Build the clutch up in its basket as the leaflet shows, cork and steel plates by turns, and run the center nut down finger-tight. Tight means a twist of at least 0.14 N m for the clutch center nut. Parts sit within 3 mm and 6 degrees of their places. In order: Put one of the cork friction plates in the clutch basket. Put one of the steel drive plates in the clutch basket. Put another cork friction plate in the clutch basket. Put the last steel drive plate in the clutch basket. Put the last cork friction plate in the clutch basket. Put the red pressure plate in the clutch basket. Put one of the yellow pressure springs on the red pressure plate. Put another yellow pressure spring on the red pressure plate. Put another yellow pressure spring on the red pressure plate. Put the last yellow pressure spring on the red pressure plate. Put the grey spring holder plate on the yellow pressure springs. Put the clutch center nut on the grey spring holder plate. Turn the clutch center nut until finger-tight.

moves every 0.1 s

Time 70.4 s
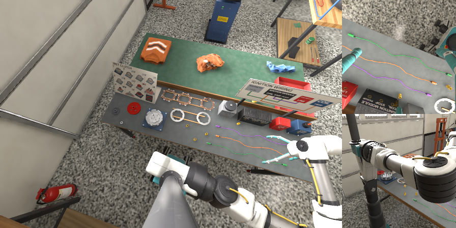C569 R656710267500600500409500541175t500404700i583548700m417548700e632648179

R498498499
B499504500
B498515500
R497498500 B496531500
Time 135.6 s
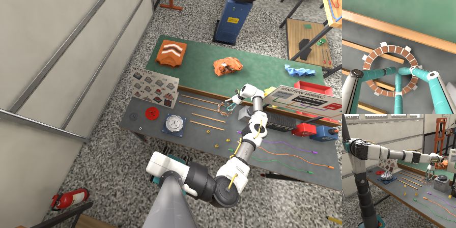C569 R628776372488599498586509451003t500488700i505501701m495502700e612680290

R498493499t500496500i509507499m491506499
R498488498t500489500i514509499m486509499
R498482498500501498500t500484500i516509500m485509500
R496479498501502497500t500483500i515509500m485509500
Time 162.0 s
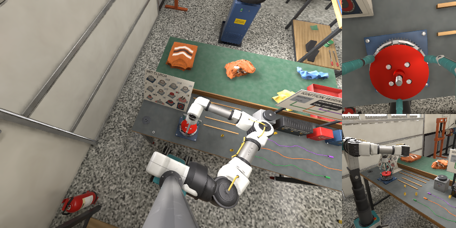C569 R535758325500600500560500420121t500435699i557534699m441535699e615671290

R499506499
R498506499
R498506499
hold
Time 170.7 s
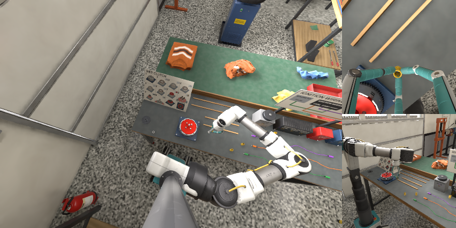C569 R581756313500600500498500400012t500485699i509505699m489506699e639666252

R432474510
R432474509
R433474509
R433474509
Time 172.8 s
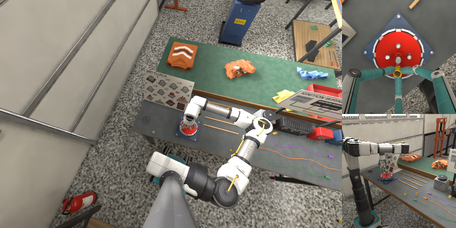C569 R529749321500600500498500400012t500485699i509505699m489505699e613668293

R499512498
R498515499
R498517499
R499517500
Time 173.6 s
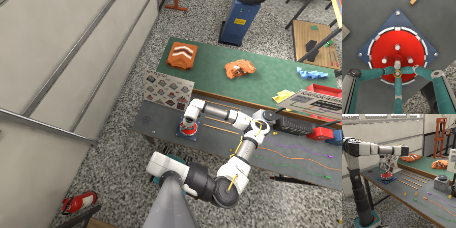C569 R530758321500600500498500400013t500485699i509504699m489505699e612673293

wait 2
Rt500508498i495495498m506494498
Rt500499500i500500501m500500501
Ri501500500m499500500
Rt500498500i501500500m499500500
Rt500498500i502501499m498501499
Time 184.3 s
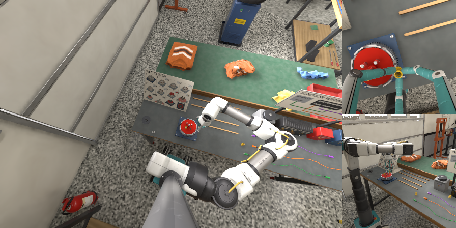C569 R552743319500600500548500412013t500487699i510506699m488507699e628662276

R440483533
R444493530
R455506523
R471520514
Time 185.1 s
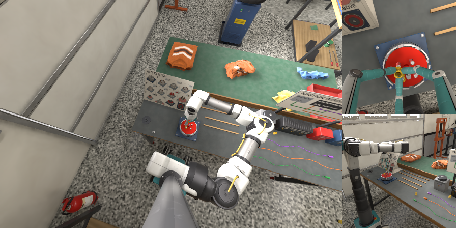C569 R532748330500600500548500412013t500487699i510506699m489507699e612665294

hold
hold
hold
hold
R499501499
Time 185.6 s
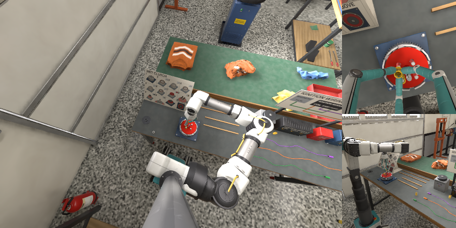C569 R532749330500600500548500412013t500487699i510506699m489507699e612666294

R499502499
R499505499
R499508499
R499512499500499499500
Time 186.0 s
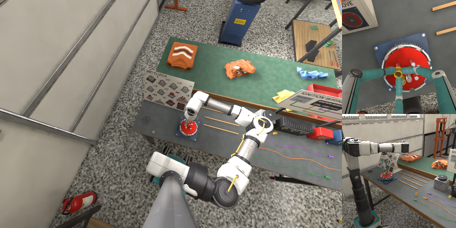C569 R532751330500600500548500412013t500487699i510506699m489507699e612666294

R499515499
R498517499
R498517500500500500500
R499514500
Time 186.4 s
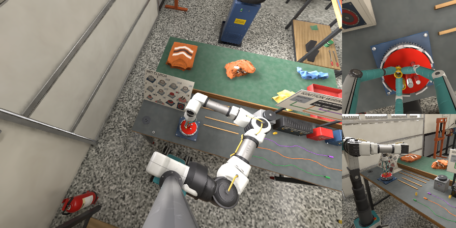C569 R532756330500600500548500413013t500486699i510506699m489507699e612669294

R499510500
R499506499t499513495i486492494m515488493
hold
hold
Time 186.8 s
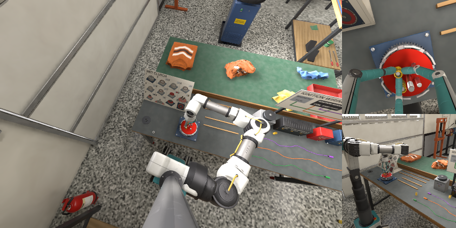C569 R532758330500600500548500412013t500486698i510506699m488506699e611671294

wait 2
Rt500506498i494495498m508494497
Rt500501500i500500501m500500501
Rt500499500i501501500m499501500
Rt500499500i501501500m498501500
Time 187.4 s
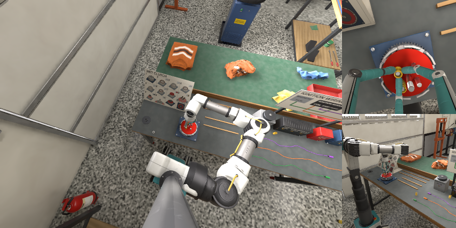C569 R532758330500600500548500412016t500485699i511507700m487507700e611671294

Rt500498499i501501499m498501499
Rt500498500i502501500m498501500
Rt500498500m498501500
Ri503502500m498501500
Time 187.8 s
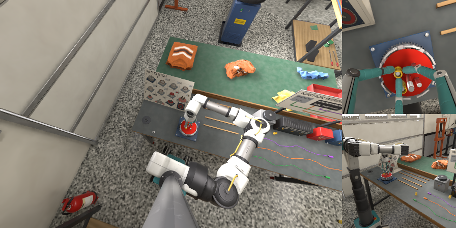C569 R532758330500600500548500412020t500482699i513508699m485508699e612671294

Rm498501500
Ri502501500
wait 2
R498493500
R498486500m498501500
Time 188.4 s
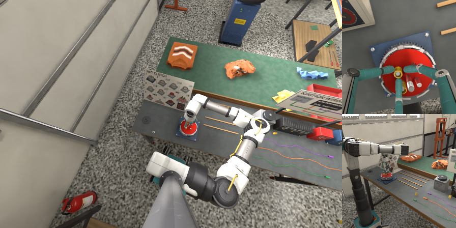C569 R532758330500600500548500412023t500482699i515509699m484509699e611671294

R499474500500499500500i501500500
R501465498500497500500t500499500
R511456495500495500500t500499501
R524454491500493500500t500499501i501500501m500500501
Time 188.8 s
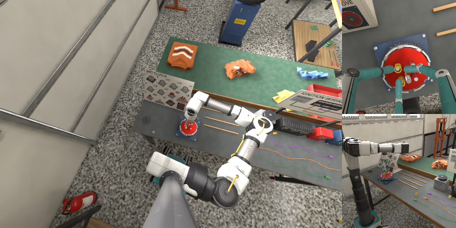C569 R533749330500600500550500414025t500481699i516509699m482510699e613666293

R542467484500492500500
R556484479500491500500e543486452
R566500475500491499500e548492441
R570509474499491499500
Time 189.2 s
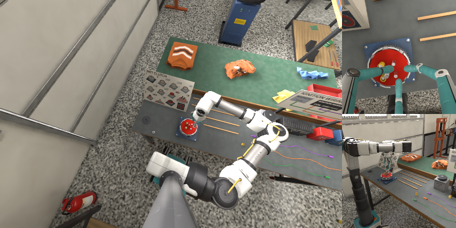C569 R548742325500600501558500418026t500481700i517510700m482510700e625661281

R571513474499491500500
R571514474499491500500
R571514474500491500500
R571514473500491499500
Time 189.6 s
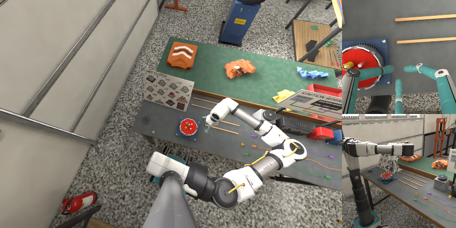C569 R569746318500600500565500424026t500481700i517510700m482510700e636661261

R571514473500491499500e523497427
R571514473500491499500
R571515474500492500500
R572515474500492500500
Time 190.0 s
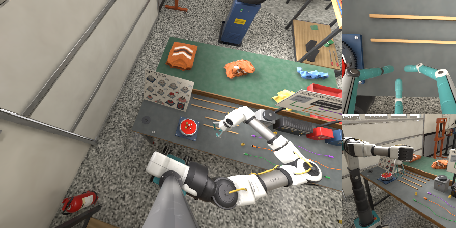C569 R591751310500600500572500431026t500481700i517510700m482510700e642661240

R572515474500491499500
R572514473500491499500
R572514474500491499500
R572514474500491499500
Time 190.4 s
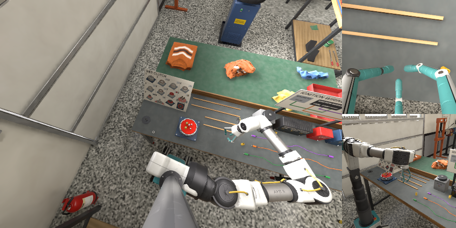C569 R613756303500600500578500437026t500481700i517510700m482510700e643661222

R571514474500491499500
R569513475500491499500
R562512476500492500500
R553510479500494500500
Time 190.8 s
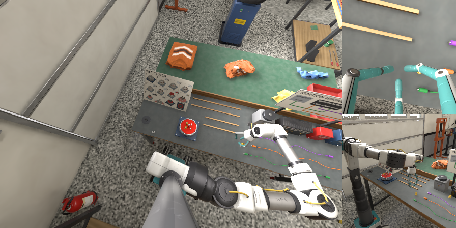C569 R634760295500600500583500445026t500481700i517510700m482510700e642661211

R541508484
R530505488
R518503493
R509500496
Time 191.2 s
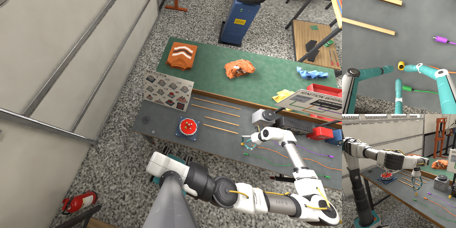C569 R645763291499600500585500448026t500481700i517510700m482510700e641661207

hold
hold
hold
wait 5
R498503500
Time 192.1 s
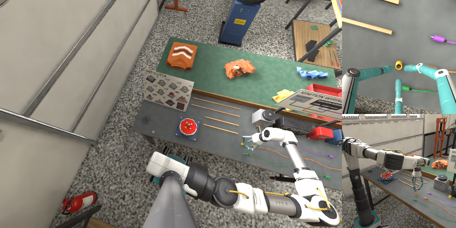C569 R646763291500600500585500447026t500481700i517510700m482510700e641661207

R498508500
R498515500
R498521500e501503506
R499523500e501504507
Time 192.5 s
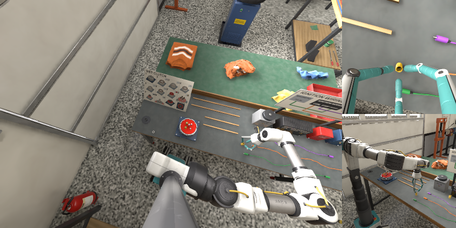C569 R646768291500600500585500448026t500481700i517510700m482510700e641661208

R499522499e501503508
R499518500
R498512500
R498507499
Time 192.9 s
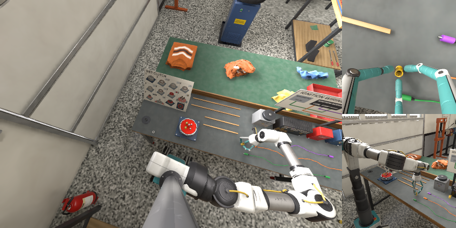C569 R646773291500600500585500448026t500481700i517510700m482510700e642662210

R499502499500500499500
R499500499
hold
hold
Rt500503500i497498500m503498500
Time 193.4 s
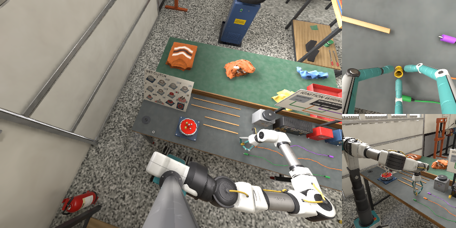C569 R646774291500600500585500448026t500481700i517510700m482510700e642663211

Rt500505500i495497500m505497500
Rt500505500i495497500m505497500
Rt500505500i495497500m505497500
Rt500501500i498499500m505497500
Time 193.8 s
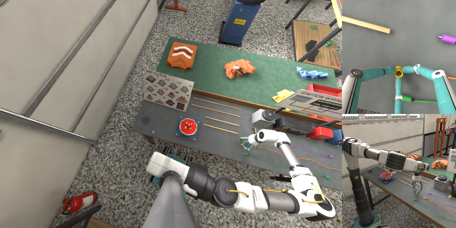C569 R646774291500600500585499448016t500486700i512507701m487507700e642663211

Rt500504498i494497497m506497497
Rt500509496i487493494m512493494
Rt500515495i482489492m517490492
Rt500514495m517490493
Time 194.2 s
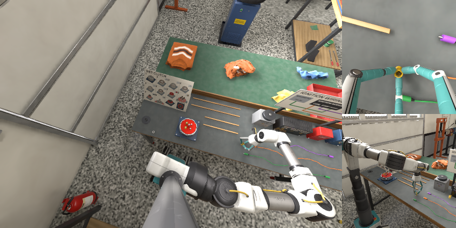C569 R646774291500600500585500448013t500487699i510507699m489507699e642663211

hold
hold
R497494500
R495489501
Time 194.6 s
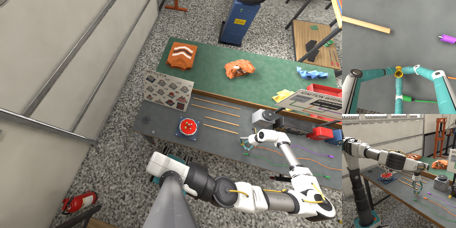C569 R646774291500600500585500448013t500487699i510507699m489507699e642663211

R487482503
R478477506
R464474512
R453473517
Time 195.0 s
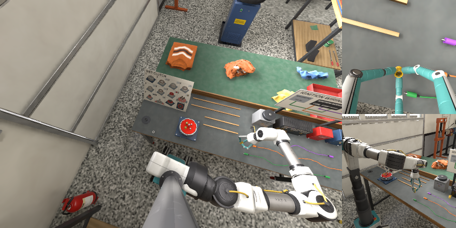C569 R640767293500600500585500447013t500487699i510507699m489507699e642661210

R441475520
R434477522i484488493m516489493
R430479524e503498532
R428481524
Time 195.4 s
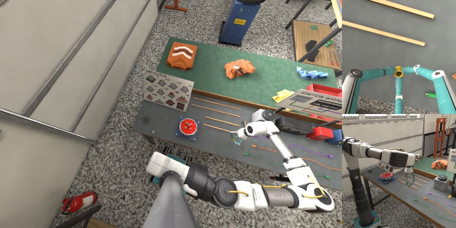C569 R621761300501600500585499447013t500487699i511506699m489507699e643661217

R428482525500499501500
R427483525
R427483524
R427483524
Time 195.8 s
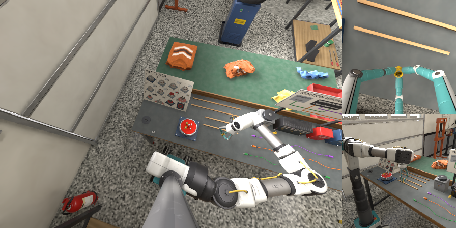C569 R599756308500600500586500448013t500487699i511506699m489507699e643662232

R427483524m515488493e491499558
R427483524
R427482524
R427483524
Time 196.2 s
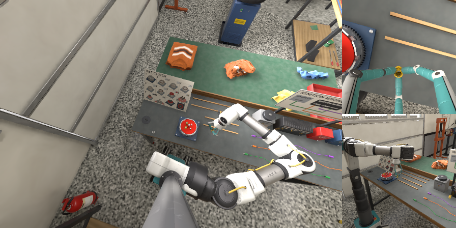C569 R578751315500600500586500448013t500487699i510506699m489506699e639661251

R426483525
R427484524
R429486524
R433489522i485487493e465499557
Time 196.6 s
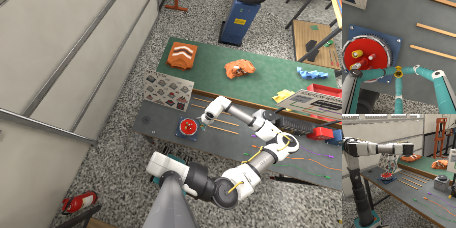C569 R557746323500600500586500448013t500487699i510506699m489506699e631662272

R441495519
R451501515
R465506510
R478509506
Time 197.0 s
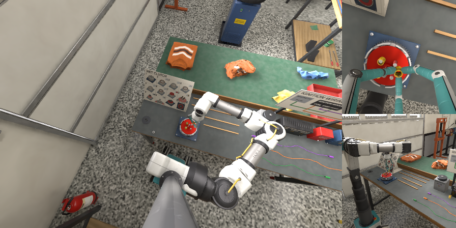C569 R543747327500600500586500448013t500486699i511506699m489506699e621662285

R488508503
hold
hold
R498500500501500500500
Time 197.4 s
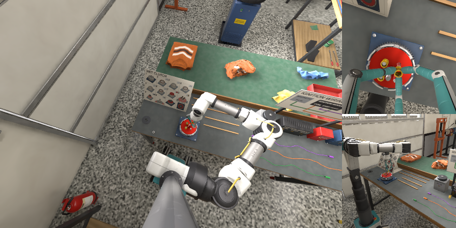C569 R541748328500600500586500448013t500486699i511506699m489506699e619664287

hold
hold
R499500499
R499502499
R499505499
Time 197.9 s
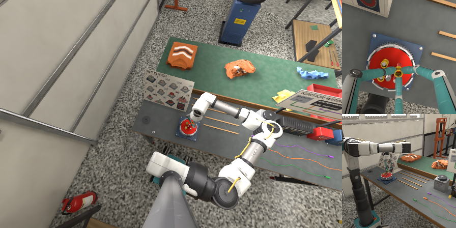C569 R541749328500600501586501448013t500486699i511506699m489506699e619664287

R499508499
R499512499
R499515499i486487493m514488493
R499517500
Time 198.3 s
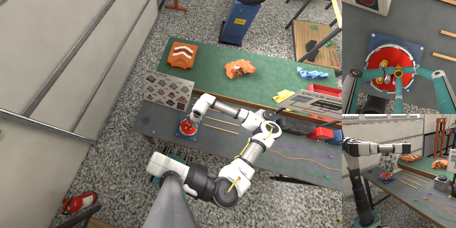C569 R541752328500600501586501448013t500486699i511506699m489506699e619666287

R499517500
R498514500500500499500
R498511499
hold
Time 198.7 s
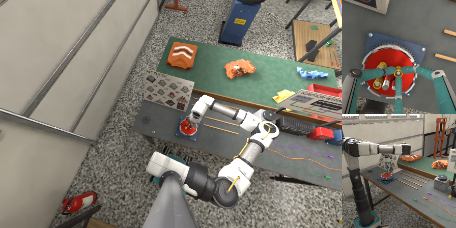C569 R541757328500600500586500448013t500486699i511505699m489505699e618668288

hold
R499500500500500500500
hold
hold
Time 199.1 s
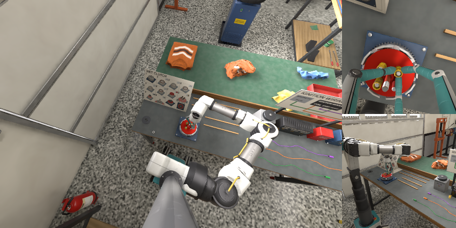C569 R541758328500600500586500448013t500486699i511505699m489505699e618669288

hold
hold
Rm513488494
R499499499
R499500499
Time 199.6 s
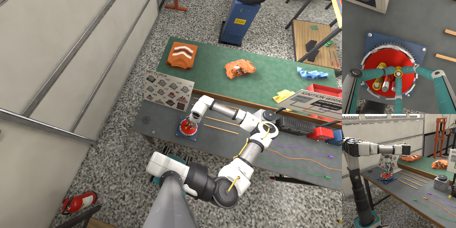C569 R541758328500600500586500448013t500486699i511505699m489505699e618669288

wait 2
Rt500507498i493494497m507494497
Rt500501500i500500501m500500501
Rt500499500i501500500m499500500
Rt500499500i501501500m499501500
Rt500498499i502501499m498501499
Rt500498500i502501500m498501500
Rt500497500i503501500m497501500
